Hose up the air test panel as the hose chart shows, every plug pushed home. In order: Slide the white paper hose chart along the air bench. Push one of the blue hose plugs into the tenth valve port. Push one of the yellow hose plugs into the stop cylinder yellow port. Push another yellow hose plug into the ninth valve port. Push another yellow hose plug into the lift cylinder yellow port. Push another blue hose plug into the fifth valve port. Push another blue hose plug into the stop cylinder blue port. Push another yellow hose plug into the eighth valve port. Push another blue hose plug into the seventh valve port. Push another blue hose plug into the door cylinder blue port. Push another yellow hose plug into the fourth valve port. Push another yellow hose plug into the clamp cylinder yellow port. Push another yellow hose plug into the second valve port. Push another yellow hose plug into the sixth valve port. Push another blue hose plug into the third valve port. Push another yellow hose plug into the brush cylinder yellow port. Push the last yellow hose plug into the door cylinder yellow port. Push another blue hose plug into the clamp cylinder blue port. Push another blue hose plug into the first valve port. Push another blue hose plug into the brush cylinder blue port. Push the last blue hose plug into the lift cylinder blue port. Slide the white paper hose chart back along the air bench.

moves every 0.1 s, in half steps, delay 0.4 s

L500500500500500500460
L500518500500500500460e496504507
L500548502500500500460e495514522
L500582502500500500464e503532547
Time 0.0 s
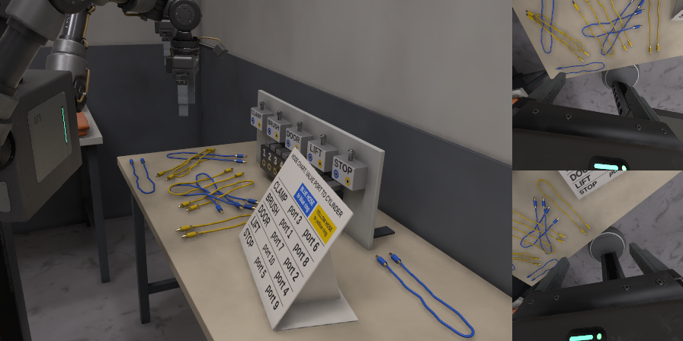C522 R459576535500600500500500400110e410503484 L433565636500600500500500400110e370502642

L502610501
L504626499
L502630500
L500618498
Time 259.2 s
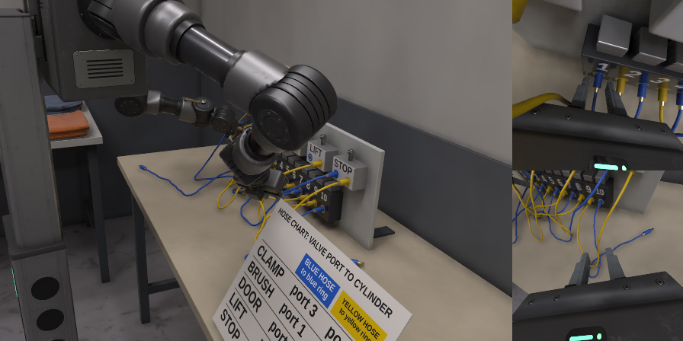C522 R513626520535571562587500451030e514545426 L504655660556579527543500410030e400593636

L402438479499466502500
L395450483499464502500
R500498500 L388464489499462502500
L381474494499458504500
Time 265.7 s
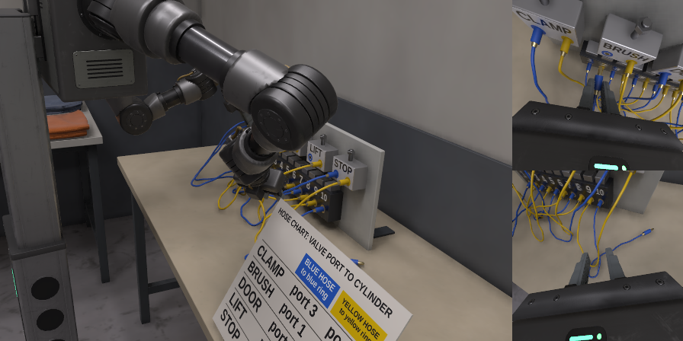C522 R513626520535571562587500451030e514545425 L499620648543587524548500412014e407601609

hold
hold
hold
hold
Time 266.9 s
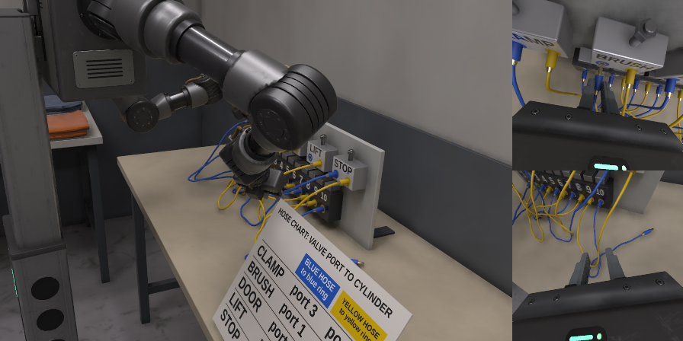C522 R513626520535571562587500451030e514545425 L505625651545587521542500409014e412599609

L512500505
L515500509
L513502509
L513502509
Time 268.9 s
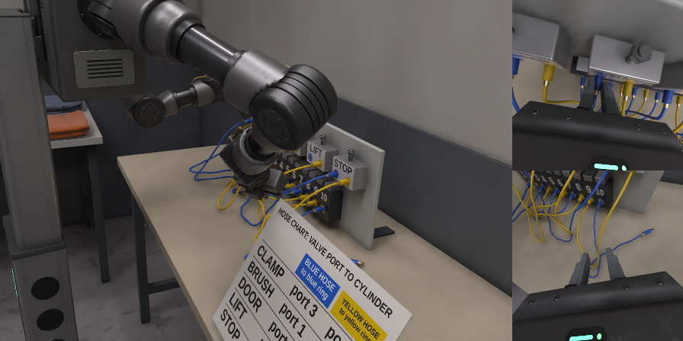C522 R513626520535571562587500451030e514545425 L509625653545587520541500409014e416597611

R518522508498528500500 L496500501
R530536511497544503500 L482486494
R540546513497558503500 L461470483
R542552510497564503500e496580577 L428468466
R541550506497566503500e494572578 L398478455
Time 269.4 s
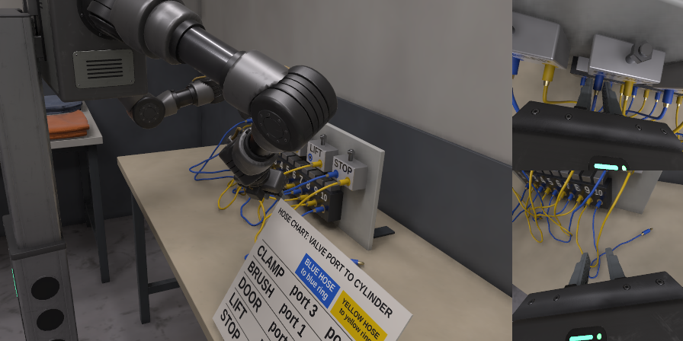C522 R514627520537571560585500448030e514546426 L509625653545587520541500409026e416597611

R541546506499564502500e487564565 L398500455
R539540507499558502500e474562544 L419524462
R544534504499550502500 L442534473
R548530501499544502500 L458530481
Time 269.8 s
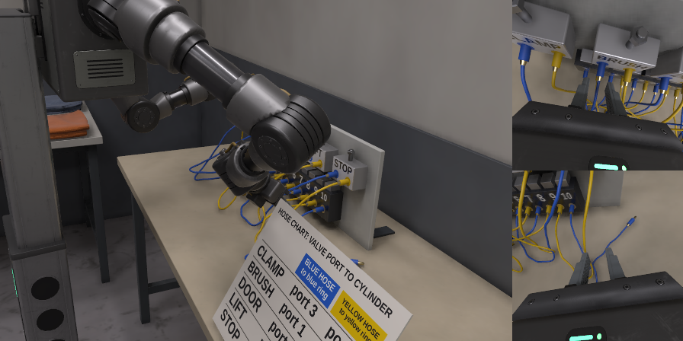C522 R522636523555573540559500419030e514560439 L500620649546587520542500409030e411601606

R559530498500540502500 L477516489
R569530497500536502500
R573530494500532502500
R573528494500526502500
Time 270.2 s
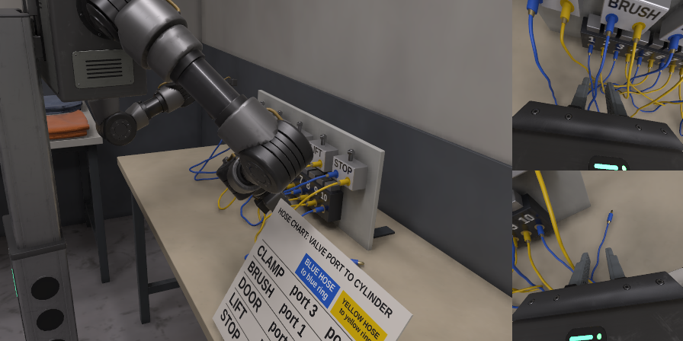C522 R532646524566575510515500401030e506578450 L481624641546587521542500409030e394607593

R557522496500518502500
R540516496500510500500
R522508499500504498500
R508500500
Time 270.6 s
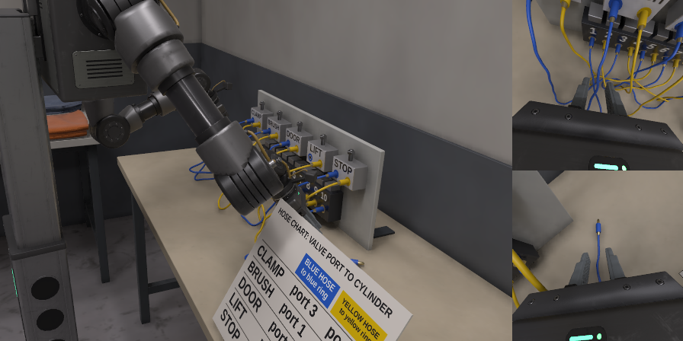C522 R545652523565576494491500400030e497588454 L479625640546587521542500409030e393608592

hold
hold
R534528498500504500500
R564554492500508500500
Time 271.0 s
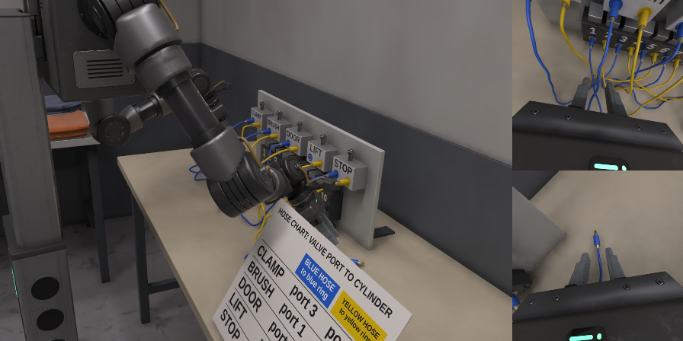C522 R554656522563577488481500402030e494591460 L479625640545587520542500409030e393608592

R554550493
R532534494500502500500
R514526497
R502524500e501500514
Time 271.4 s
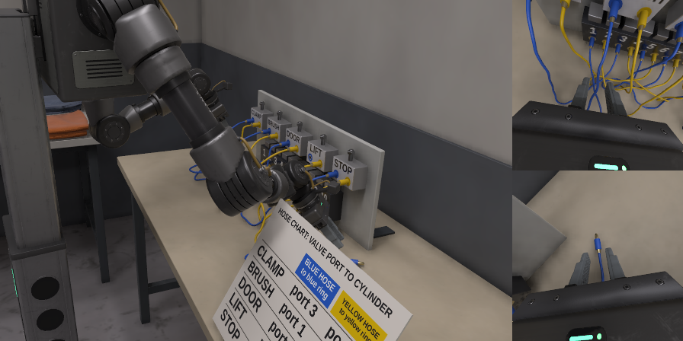C522 R559660521563576486479500402030e494592462 L479625640545587521542500409030e393608592

R498520500
R500512500
R500506500
hold
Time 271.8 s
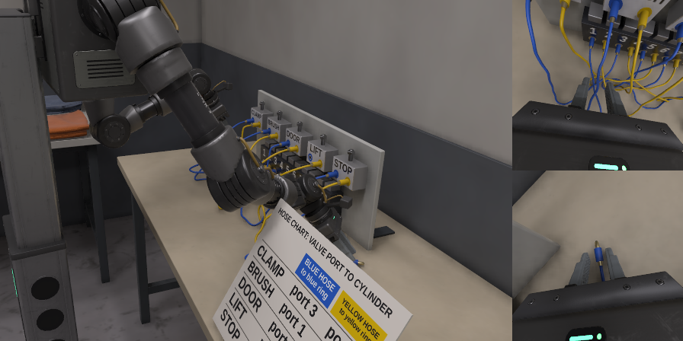C522 R566668521563577485477500403030e493594469 L479625640545587520542500409030e393608592

hold
R500500500500500500470
hold
hold
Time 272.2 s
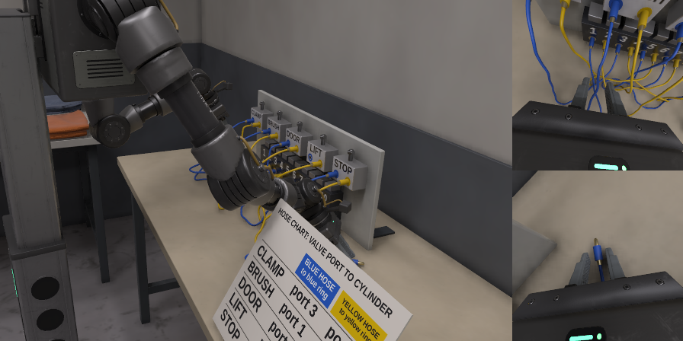C522 R566670521563576485478500403030e493594471 L479625640545587520542500409030e393608592

hold
hold
hold
hold
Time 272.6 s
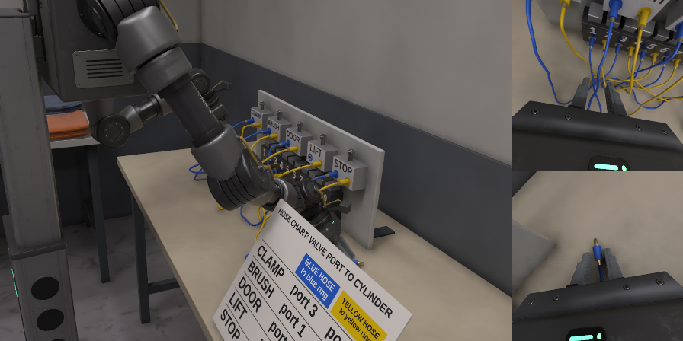C522 R566670520563576485478500403019e493594471 L479625640545587520542500409030e393608592

hold
R482482502
R462460505
R437442505500496500500
R413432507500494500500
R398428503500492500500
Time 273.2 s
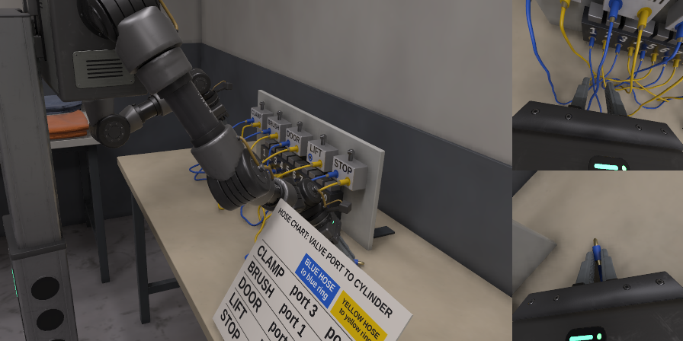C522 R566670520563576485478500403013e493594471 L479625640545587520542500409030e393608592

R398426496500490500500
R416416477498484500500
R439404462498478500500
R461396450499478502500e542418420 L500500500
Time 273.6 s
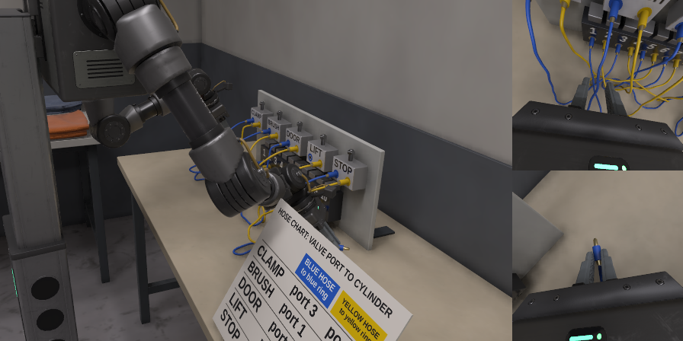C522 R553659522563577487480500402013e493592461 L479625640545587520542500409030e393608592

R478398444499478502500
R487408448500480500500
R491424457500484500500
R495444470500490500500
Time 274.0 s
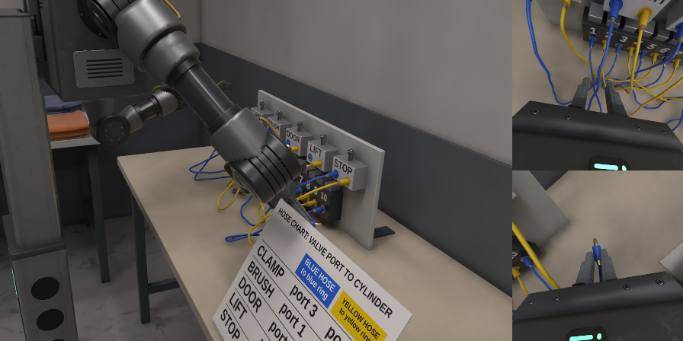C522 R534640518565576495493500400013e507576449 L479625640545587520542500409030e393608592

R495464481500494498500
R500480490500496498500
hold
hold
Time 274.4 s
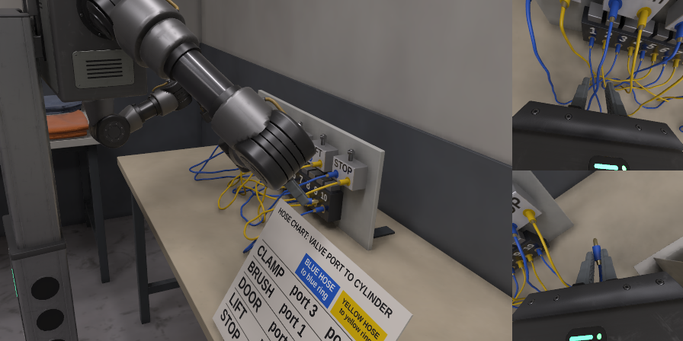C522 R530620507564577505507500400013e508563431 L479625640545587521541500409030e393608592

hold
B501500500
B510500500
B524500499
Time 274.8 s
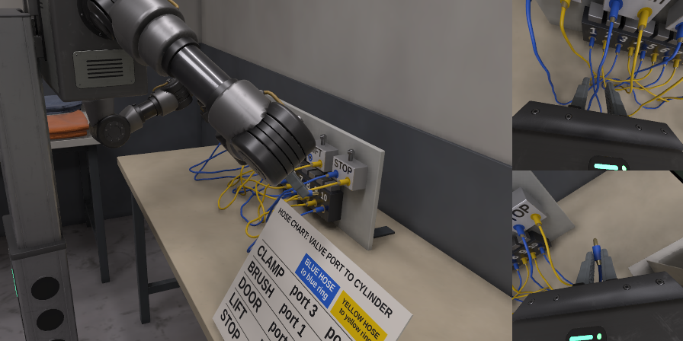C522 R530615504564576507510500401013e507560427 L479625640545587520542500409030e393608592

B536500499
R510504508499500502500 B538500500
B530500500
B515500500
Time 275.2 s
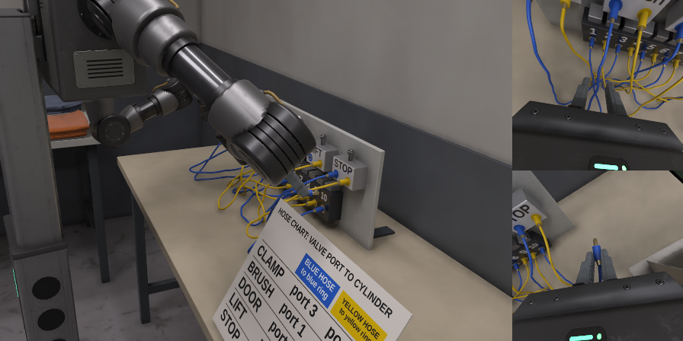C522 R531615505564576507510500401013e509560428 L480625641546587521542500409030e395608593

hold
hold
R488494493
hold
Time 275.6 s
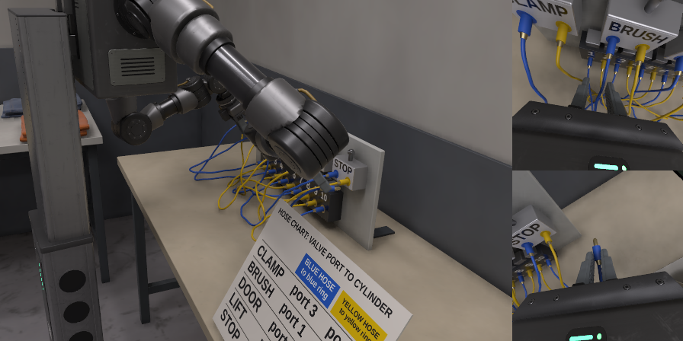C522 R546616514563577506510500401013e521560436 L495626649545587520541500409030e407608601

hold
hold
hold
hold
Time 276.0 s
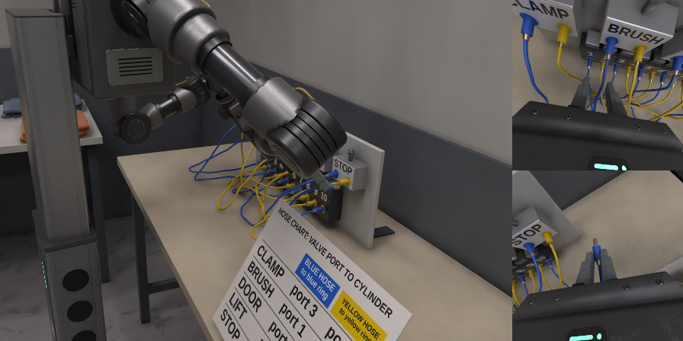C522 R543614512564576507510500401013e522560436 L493624648546586521541500409030e408608601

hold
hold
R493496531500498500500
R480492561500494500500
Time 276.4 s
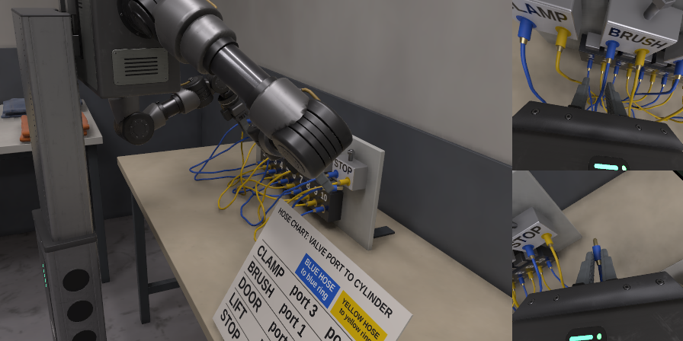C522 R545616514564577506510500401013e522560436 L495626649545587520542500409030e408608601

R468488586500490500500
R460486605500488502500
R456486614500488500500e520544613
R455488616500488500500e516540622
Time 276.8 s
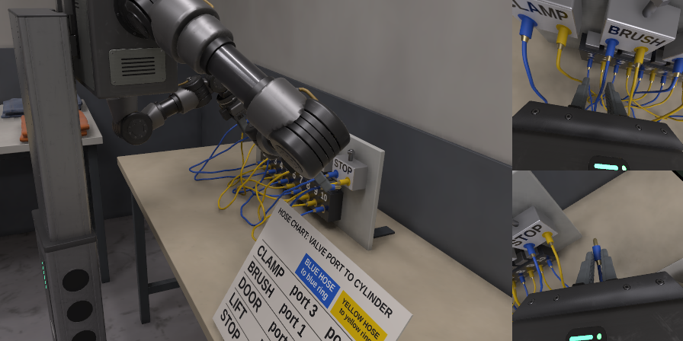C522 R544615515564576507511500401013e523561438 L494625649545587520542500409030e408608601

R455486618500486500500e506536622
R454486614500486502500e494534617
R456488614500484500500
R462496612500484500500
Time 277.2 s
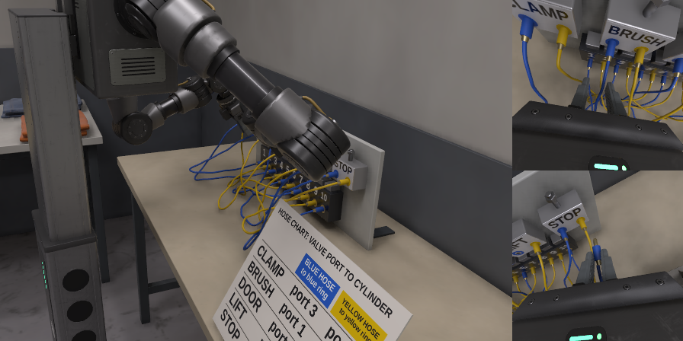C522 R536612537563577512519500402013e527570458 L494625649545587521542500409030e408608601

R482518610500482500500
R506542599502482501500
R526554570502486501500
R534556539502492500500
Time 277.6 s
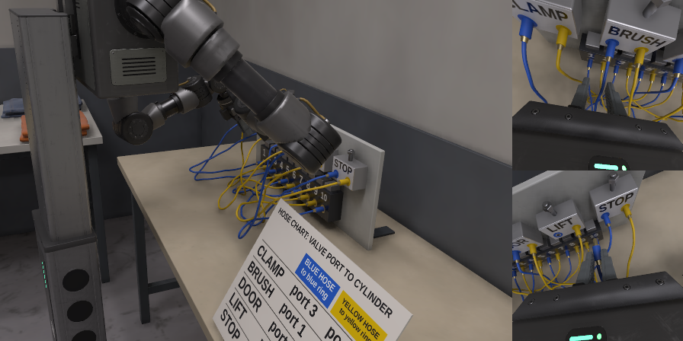C522 R526610562562577518529500404013e527577484 L494625649545587520542500409030e408608601

R531548519502496500500
R521534509
R509518504
R504506501
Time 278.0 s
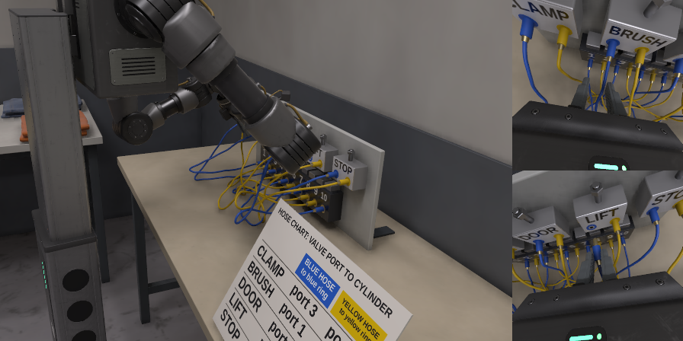C522 R526617583558577525540499408013e519584497 L494625649545587520542500409030e408608601

hold
hold
hold
hold
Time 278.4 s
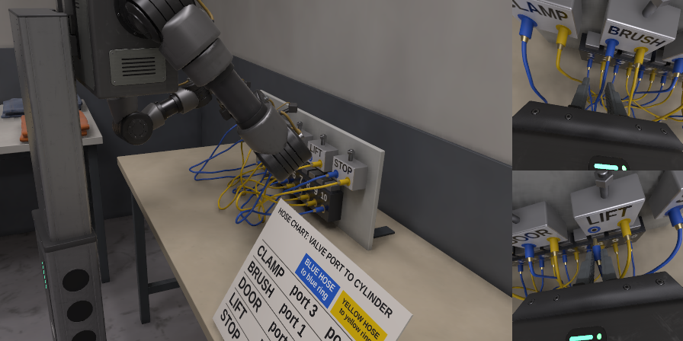C522 R531625586558577527542500409013e515588497 L494625649545587520542500409030e408608601

hold
hold
hold
hold
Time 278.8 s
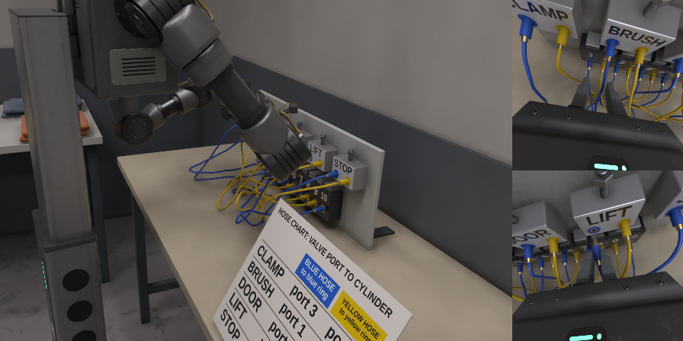C522 R531625586558577527542500409013e515588496 L494625649545587520542500409030e408608601

hold
R502500501
R509500504
R511500503
R511500503
R511500503
R513500503
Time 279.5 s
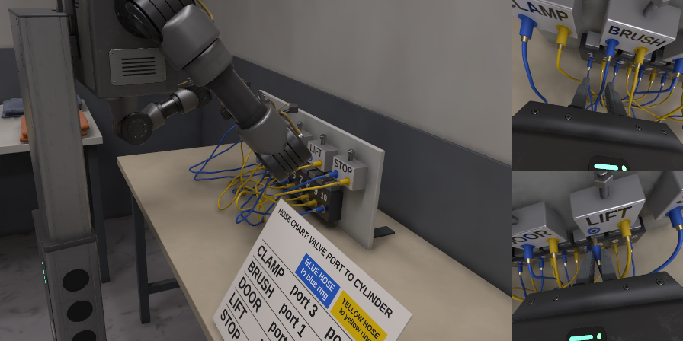C522 R532625586558577527542500409013e515588496 L494625649545587520542500409030e408608601

R511500503
R510498506
R510498506
R511500503
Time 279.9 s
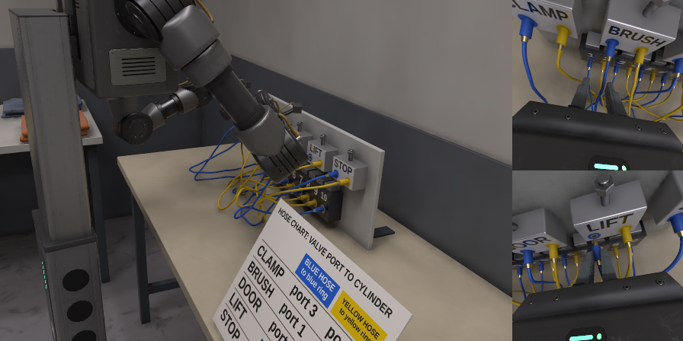C522 R534625587558577527542500409013e514589497 L494625649545587520542500409030e408608601

R513500503
R516500504
R516500506
R516500506
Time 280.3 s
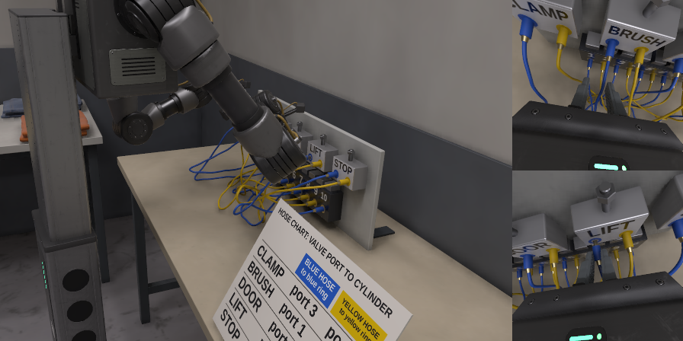C522 R536625588558577527542500409013e513590497 L494625649545587520542500409030e408608601

R518502508
R523502509
R522502507
R522502507501500498500
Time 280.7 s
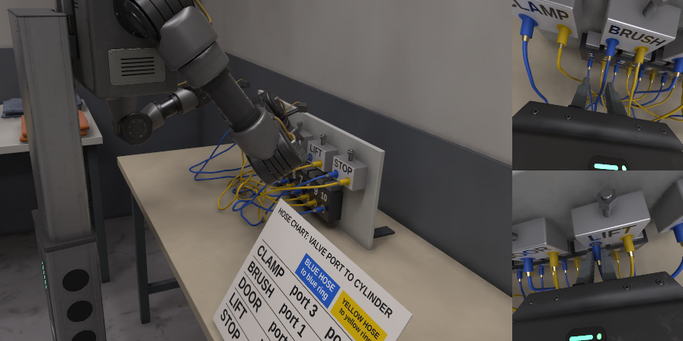C522 R538625589557577527542500409013e511591498 L494625649546587521542500409030e408608601

hold
hold
hold
R511502501
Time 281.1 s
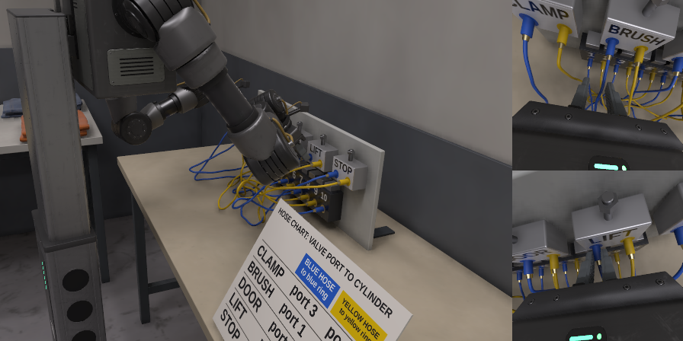C522 R539625589557578526542500409013e510591498 L493625649546587521542500409030e408608601

R501502496
R499502496
hold
hold
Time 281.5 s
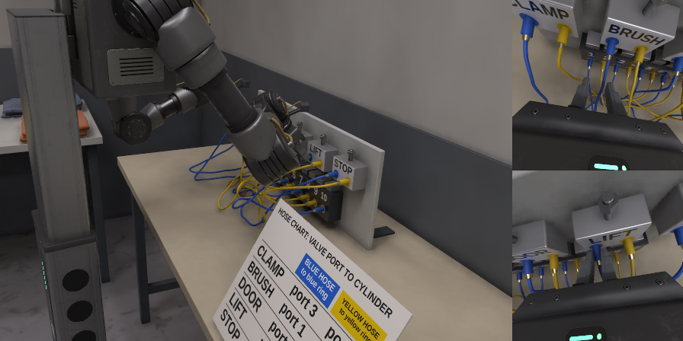C522 R539625589557578527542500409013e510591498 L493625649546587521542500409030e408608601

hold
R500500500500500500500
hold
hold
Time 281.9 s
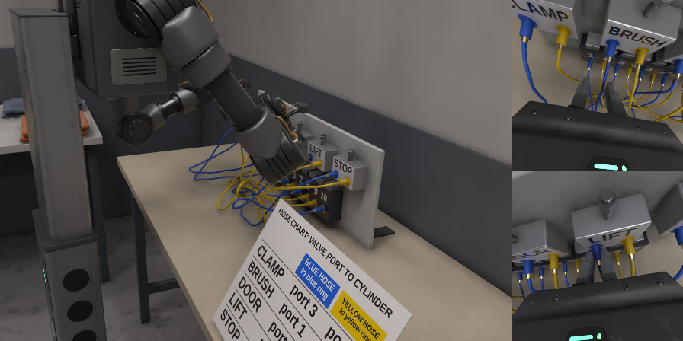C522 R539625589558577528543500409013e512590497 L494625649545587520542500409030e408608601

hold
R500500498500500500517 L498470457
R498498499 L496444417
R486488493501502496500 L496448417
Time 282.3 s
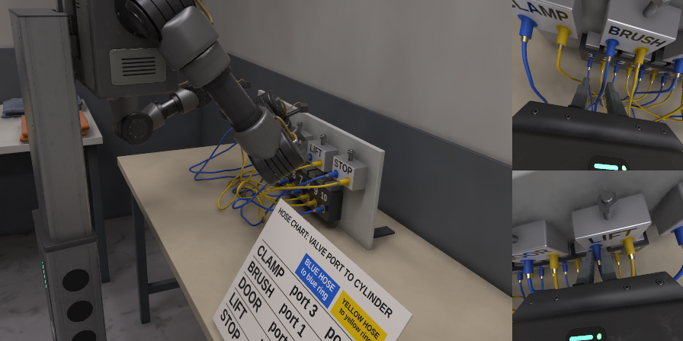C522 R539625589558577528543500410013e512590497 L494625649545587520542500409030e408608601

R472476486502500493500 L500464440
R456472480504498491500 L503482468
R443474477504496491500
R437476472504494491500 L500500498
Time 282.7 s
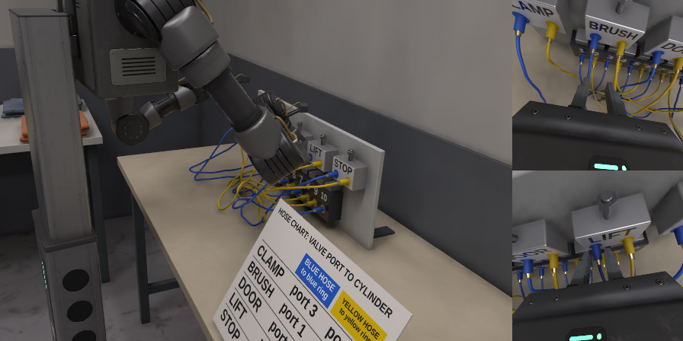C522 R538625589558576528542500409030e512590497 L494618638546587521542500409030e406608603

R436478473506488490500
R451472477506480490500
R469466483504472491500
R483468490503474495500
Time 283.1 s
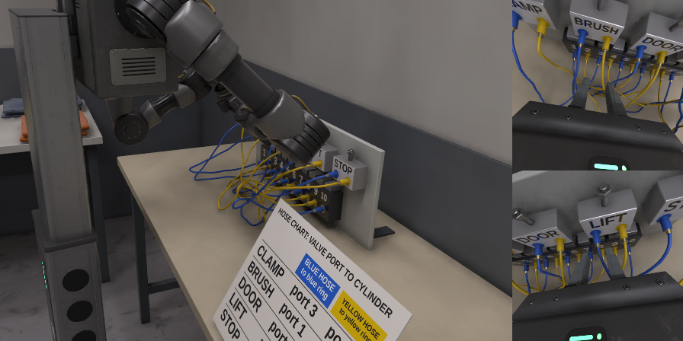C522 R528619584563571531544500410030e524579497 L494615632545587521542500409030e405608604

R488472495502480500500
R493484498500488500500
R498494499
hold
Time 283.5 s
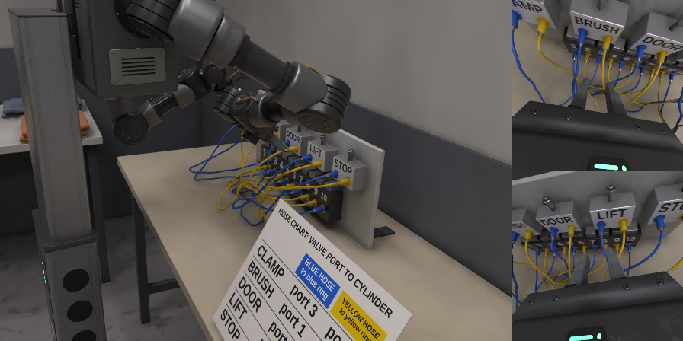C522 R519612580562564544558500419030e536562502 L493614632545587520542500409030e405608604

hold
hold
hold
B499500498
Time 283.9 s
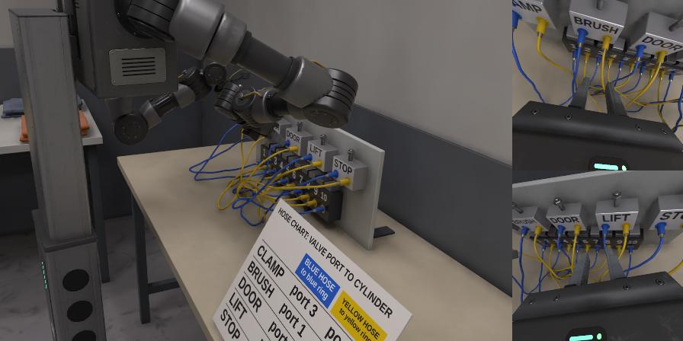C522 R518609579559564549564500423030e539558499 L494614632545587520542500409030e405608604

B495500490
B489500478
B482501466
R496496493 L499496494 B476501456
B472501448
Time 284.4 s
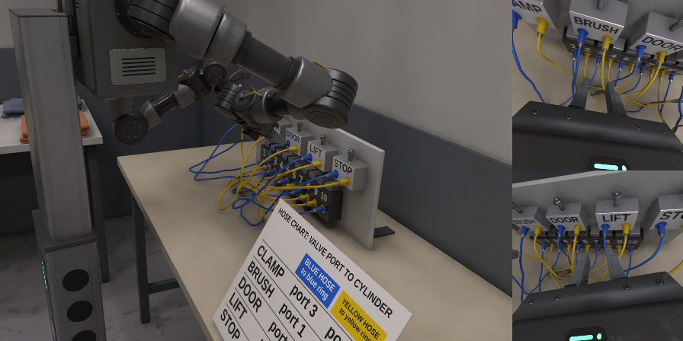C522 R518610579559564549564500423030e538558499 L494615632545587520541500409030e405608604

B468502440
L498500500 B464502432
B461503428
R498498499 L498498499 B460503425
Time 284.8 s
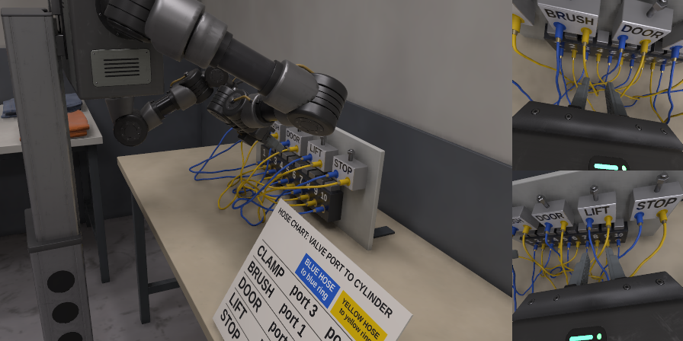C522 R515610565563564543556500417030e528558483 L497615620547587516532500405030e406608600

B459503425
B459503424
B460503426
B462503430
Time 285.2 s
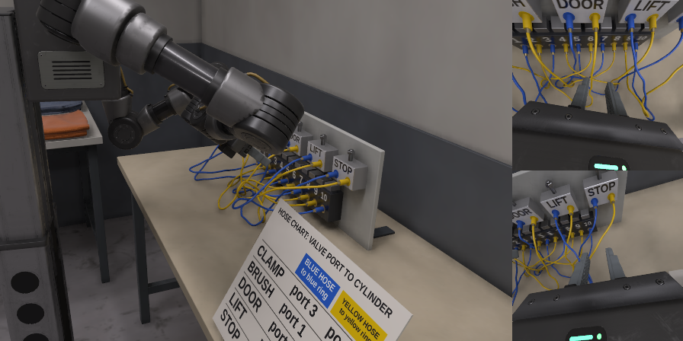C522 R503610532572564527535500406030e492558445 L498615589549587504509500400030e405608591

B465502436
B469502444
B473502451
R503502503 L503502503 B479501460
